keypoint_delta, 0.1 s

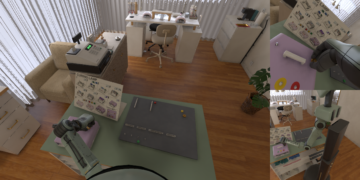R -318 811 436, 1 100 3, 34 -3 94, 15, tips 23 40 148, 31 73 150, 8 75 150, -13 52 68. Base. Camera 921, 0 72 70, 100 0 0

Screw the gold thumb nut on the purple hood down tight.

R502500500505500512494501488t501500500i500501500m500500499r500499500 B500500500
